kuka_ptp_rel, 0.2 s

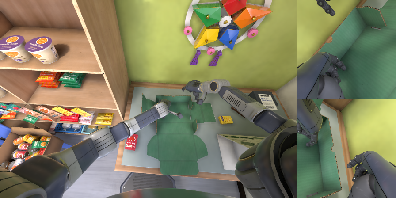R joints 66 57 -100 71 76 -35 -43, 545 -313 958, 13 -15 -98, 74 67 0, 55, tips 15 -1 124, 15 95 125, 6 44 74, -10 40 66, -22 39 60. L joints -26 37 -47 40 1 -38 45, 486 -160 865, 0 -1 -100, -89 46 0, 49, tips 15 -3 124, 15 -91 125, 6 -44 74, -10 -40 66, -21 -39 59. Torso joints 791. Base. Head -6 57. Camera 102 -8 1639, 54 -5 -84, -10 -99 0

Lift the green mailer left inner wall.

R: PTP_REL {A1 -0.01, A2 0.02, A3 -0.05, A4 0.11, A5 -0.18, A6 0.02, A7 0.23}
R: GRIP(55.2)
L: PTP_REL {A1 0.75, A2 0.88, A3 0.37, A4 2.03, A5 2.45, A6 -1.69, A7 -2.93}
L: GRIP(49.5)
